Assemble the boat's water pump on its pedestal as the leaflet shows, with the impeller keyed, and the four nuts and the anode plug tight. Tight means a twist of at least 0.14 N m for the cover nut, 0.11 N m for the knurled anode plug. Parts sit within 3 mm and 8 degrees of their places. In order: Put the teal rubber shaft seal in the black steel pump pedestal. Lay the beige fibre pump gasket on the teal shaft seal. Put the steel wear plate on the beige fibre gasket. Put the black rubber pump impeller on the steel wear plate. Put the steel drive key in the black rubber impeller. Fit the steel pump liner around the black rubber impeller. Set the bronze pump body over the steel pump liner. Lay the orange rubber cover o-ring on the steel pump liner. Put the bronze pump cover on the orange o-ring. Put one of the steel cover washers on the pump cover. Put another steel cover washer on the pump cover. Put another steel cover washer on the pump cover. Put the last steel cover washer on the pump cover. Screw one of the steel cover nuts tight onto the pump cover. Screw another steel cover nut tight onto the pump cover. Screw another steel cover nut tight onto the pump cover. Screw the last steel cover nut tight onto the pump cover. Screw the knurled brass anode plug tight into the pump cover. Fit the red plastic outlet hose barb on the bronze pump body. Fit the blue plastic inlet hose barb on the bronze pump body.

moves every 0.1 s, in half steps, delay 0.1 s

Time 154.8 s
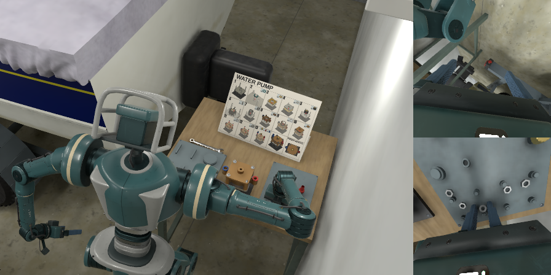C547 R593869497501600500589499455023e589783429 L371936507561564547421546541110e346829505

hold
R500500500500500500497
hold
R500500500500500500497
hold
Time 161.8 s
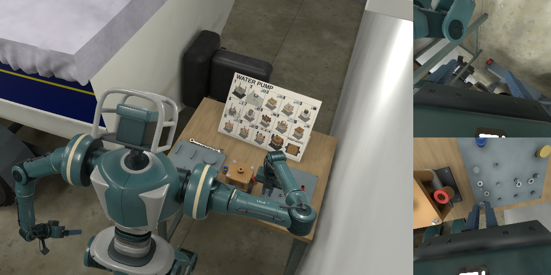C547 R578847507501600500593499462014e591784435 L371936507561564547421546541110e346829505

R424446533e513502557
R437468529e512500554
R455492520e508500540
R477508509e505504522
R492510504e502502507
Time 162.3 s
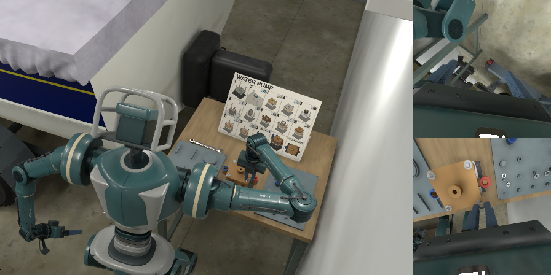C547 R561838514501600500593499462014e593784446 L371937507561564547421546541110e346829505

R499508502
R502508501
hold
R500506500
hold
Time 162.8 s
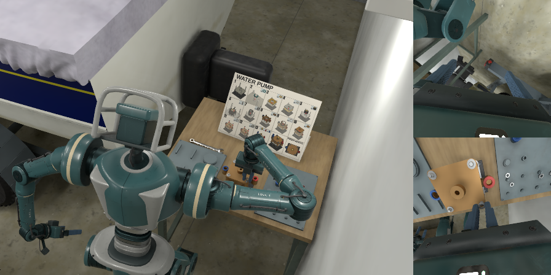C547 R561840514501600500593499462014e593784446 L371936507561564547421546541110e346829505

hold
hold
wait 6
R500506500
R500512500
R500514500
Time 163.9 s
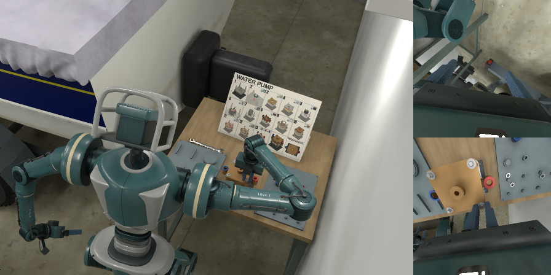C547 R561842514501600500593499462014e593785446 L371936507561564547421546541110e346829505

R501512498
R501508498
hold
hold
hold
R500500500500500500514
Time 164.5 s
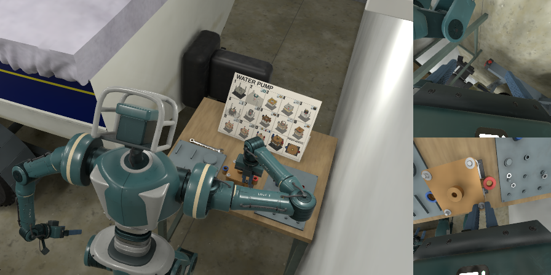C547 R561843514501600500593499462014e593785446 L371936507561564547421546541110e346829505

R500500500500500500508
hold
hold
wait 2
R511476499500486500500
R526458493500466500500
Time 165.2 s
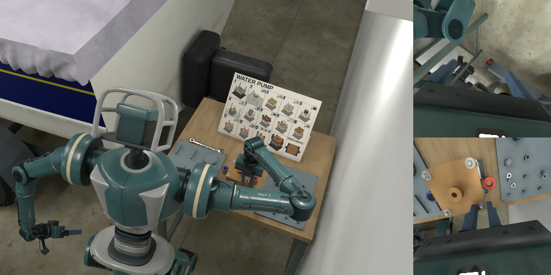C547 R561843514501600500593499463022e593785446 L371936507561564547421546541110e346829505

R548482483500438500500
R564526472500418500500
R571562473500414500500
R567578478500422500500
R561584480500430500500
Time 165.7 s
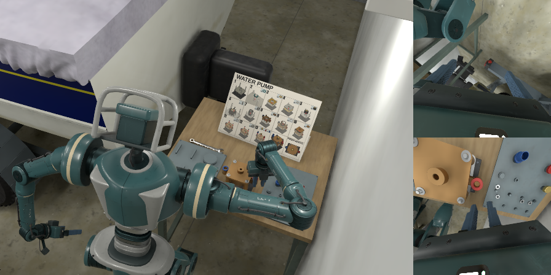C547 R576847509500600500597499525022e591783435 L371936507561564547421546541110e346829505

R552578481501438498500
R534560484501458498500
R516540490500480500500
R504520498500492500500
hold
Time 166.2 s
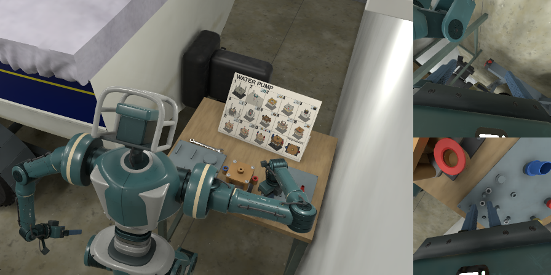C547 R585863505500600501580500559022e591784435 L371936507561564547421546541110e346829505

R500500500
hold
hold
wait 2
R501512498500504500500
R503524497
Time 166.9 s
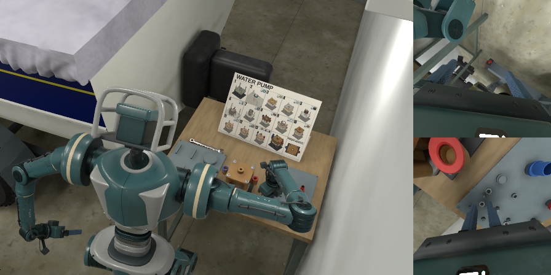C547 R586864505500600501581499559022e591784435 L371936507561564547421546541110e346829505

R501526496
R500518497500502500500
hold
R500504500
hold
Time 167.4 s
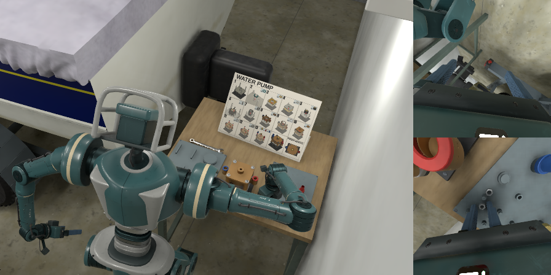C547 R586868505500600501581499558022e591784436 L371936507561564547421546541110e346829505

hold
R500500500500500500485
hold
hold
hold
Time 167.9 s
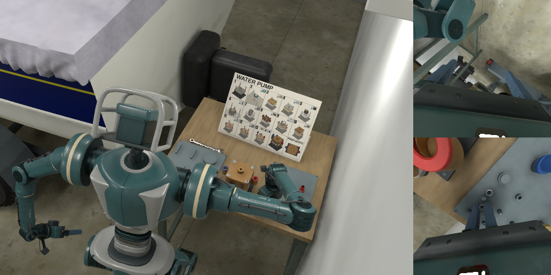C547 R586869505500600501581499558012e591784436 L371936507561564547421546541110e346829505

R500496500
R497486500
R497476500
R500478500
R500484500
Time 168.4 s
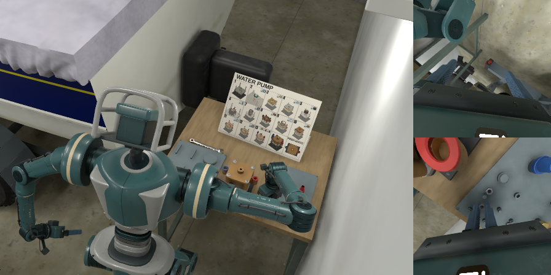C547 R585865505500600501581499558012e591784434 L371936507561564547421546541110e346829505

R500492500
hold
hold
R489474507500478500500
R476448514500452500500
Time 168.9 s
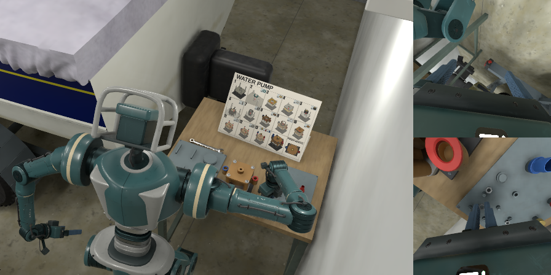C547 R585862505500600501578499563012e591783434 L371936507561564547421546541110e346829505

R465434520500426500500
R457434524500408500500
R451434525500398500500
R451434522500396500500
R449440521500394500500
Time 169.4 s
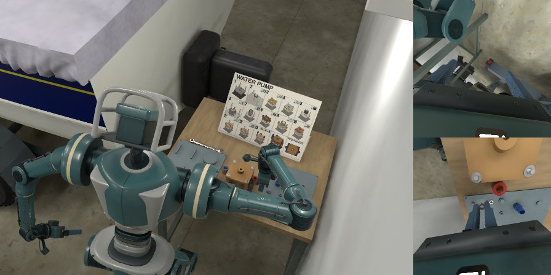C547 R573844511500600501506499600012e592783438 L371936507561564547421546541110e346829505

R448450519499396502500
R447468521497396500500
R448482522500396500500
R450492523500396500500
R450496523500396500500e506502549
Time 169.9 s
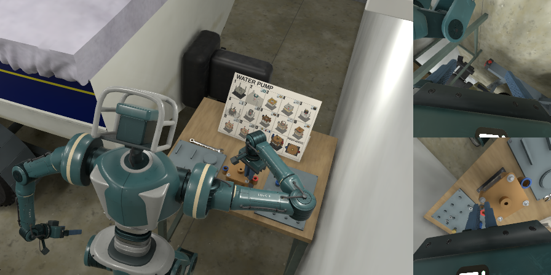C547 R559836516499600500422499562012e593786449 L371936507561564547421546541110e346829505

R450498523500396500500
R451500522500396500500
R451504519499398502500
R452506517500406500500
R463508514500428500500
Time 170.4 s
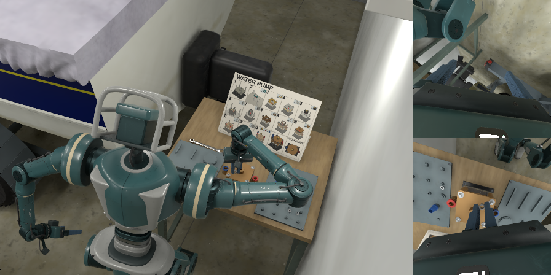C547 R546836521500600499404499474012e593788463 L371936507561564547421546541110e346829505

R475510508500450500500
R487510503502474501500
R496508502
R500508500500500500500
R500506500
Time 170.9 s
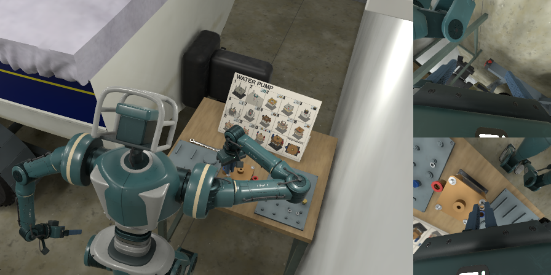C547 R542839522499600500412499452012e592789466 L371936507561564547421546541110e346829505

R500506500
hold
R500504500
hold
hold
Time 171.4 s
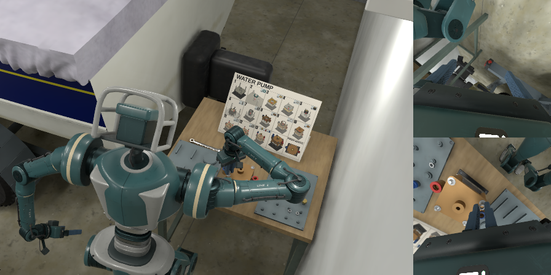C547 R542840522500600499412499452012e592789467 L371936507561564547421546541110e346829505

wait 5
R498504499
R498512499
R498516499
R500512500
R500506500500508500500
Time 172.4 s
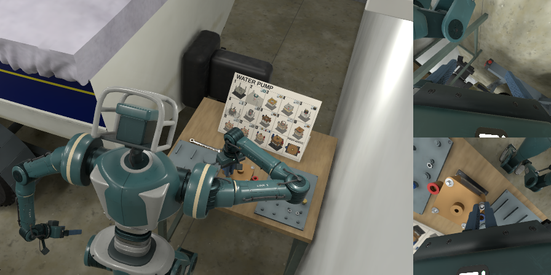C547 R542842522500600499412500452012e592790467 L371936507561564547421546541110e346829505

R500504500500548500500
R500504500500594500500e501498498
R502504501500616500500
R502504501500622500500
R502504501502622501500
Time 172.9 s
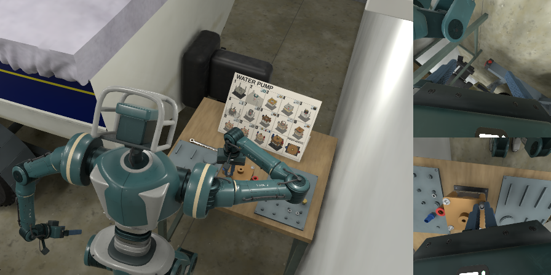C547 R542842522499600500404500528012e592790467 L371937507561564547421546541110e346829505

R503504500502622501500
R503504500500622500500e502498494
R503504500500622500500
R503504500500622500500
R503502500500622500500
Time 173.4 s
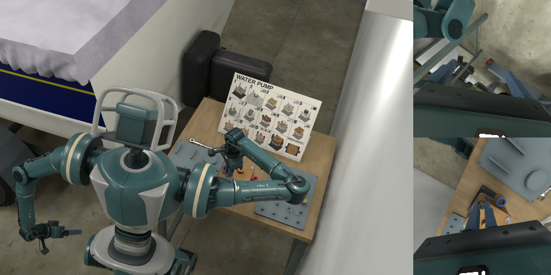C547 R543842522499600501482499598012e592790466 L371937507561564547421546541110e347829505

R501504498500622500500
R501504498500622500500e499496502
R500504500500622500500
R498504499500624500500
R498504499500624500500
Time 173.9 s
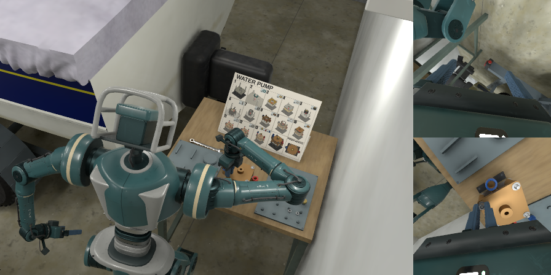C547 R543842522500600501580499560012e593790466 L371936507561564547421546541110e346829505

R498502499498622499500
R497502497498622499500
R497502497500622500500
R497502497500620500500e500498500
R497502497500620500500
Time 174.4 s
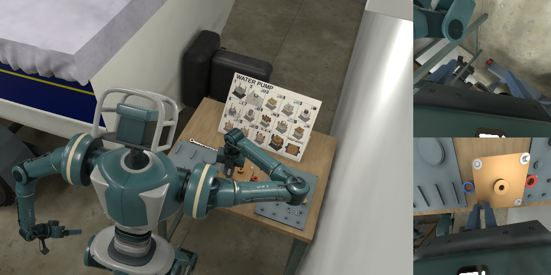C547 R543842522501600500589499455012e592791466 L371936507561564547421546541110e346829505

R497502497500622500500
R496502499499622502500
R496502499499622502500
R497502500499622502500e500498503
R498502499499620502500
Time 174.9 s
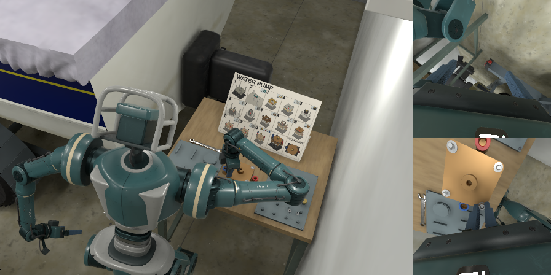C547 R542842522501600499498499400012e592792466 L371936507561564547421546540110e346829505

R498502499500612500500
R498502499500572500500
hold
hold
hold
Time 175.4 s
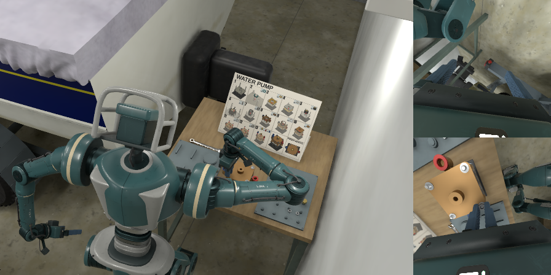C547 R542842522500600499447499415012e592792467 L371936507561564547421546541110e346829505

R497502497499500502514
R497502497499500502511
hold
hold
R502500501500472500500
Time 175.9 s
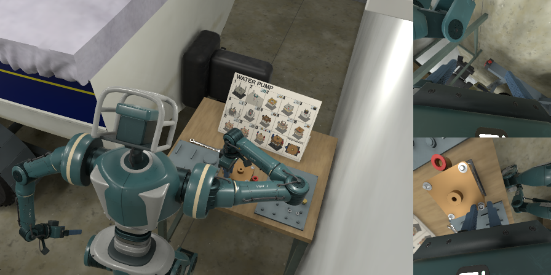C547 R542842522500600499447499415023e592792467 L371936507561564547421546541110e346829505

R503500500500426500500
R503498500502392501500
R501498498502380501500
R501500498500378500500e501492498
R500500500501378498500
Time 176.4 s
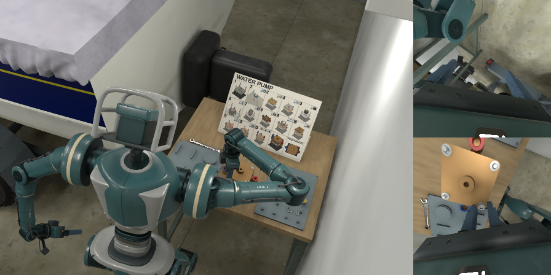C547 R543842522500600499535499406023e592791466 L371936507561564547421546541110e346829505

R502500501500378500500
R500500500500378500500
R500500500500378500500
R500500500500378500500
R500500500500378500500e501496498
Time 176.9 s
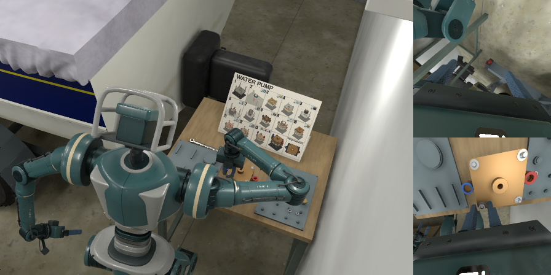C547 R543842522501600500600499490023e592791466 L371936507561564547421546541110e346829505

R500500500500378500500
R500500500500378500500
R499500502500378500500
R500500503500378500500
R502500501500380500500e503494497
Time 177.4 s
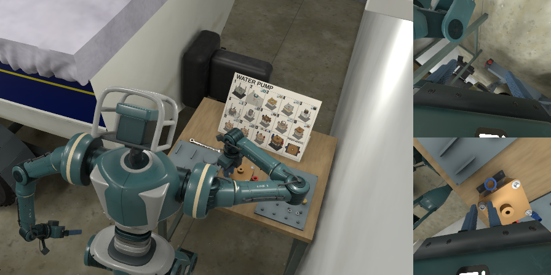C547 R542842522500600501552499586023e592791466 L371937507561564547421546541110e346829505

R501500498500380500500
R500500500500378500500
R500500500499376502500
R500500500499378502500
R500500500500378500500e501496498
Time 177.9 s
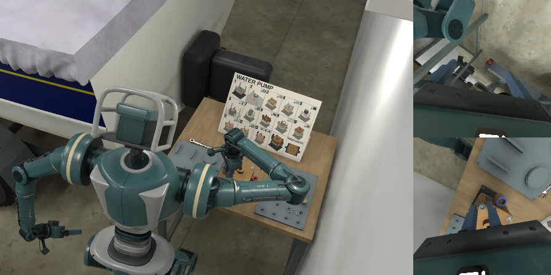C547 R542842522499600500446499584023e592791466 L371936507561564547421546541110e346829505

R500500500500378500500
R500500500500378500500
R498500499500378500500
R498500499500432500485
R500500500500528500500e501496498
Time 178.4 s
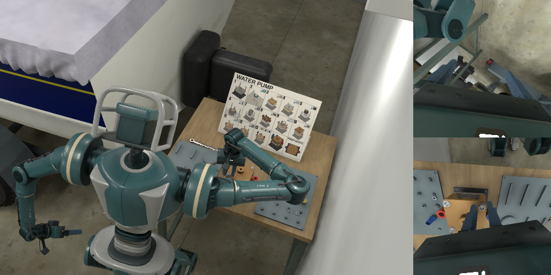C547 R542842522499600499400499501018e592790466 L371936507561564547421546541110e346829505

R500500500500596500500
R498500499500620500500
R500500500500622500500
R500500500500622500500
R500500500500622500500e501498498
